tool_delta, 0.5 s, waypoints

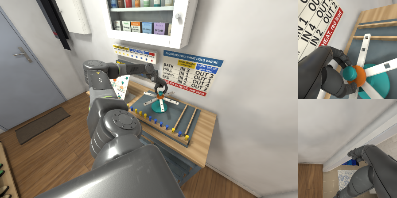R 573 28 -12, -1 100 0, 90 1 43, 96, tips 15 -12 123, 21 106 124, 4 106 125, -13 107 122, -28 104 102. L 90 462 618, -1 100 -1, -98 -1 -22, 41, tips 15 -19 124, 24 -75 125, 6 -75 125, -10 -40 64, -21 -39 58. Base. Head 65 40. Camera 638, 0 65 76, 100 0 0

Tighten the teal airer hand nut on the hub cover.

R500501500 L500498500500500422499t500500500i500500500m500500500r500499502l500500501 B500500500
